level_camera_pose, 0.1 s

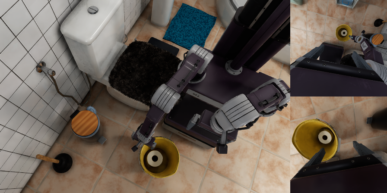R 63 1230 213, 1 100 0, -90 1 44, 110. L 259 725 159, 0 100 0, -90 0 45, 110. Camera 1566, 6 92 38, 100 -6 0
R516808303501600500410501544110 L565681290500600500410500545110

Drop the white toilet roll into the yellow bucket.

R514807305500600500410500544110
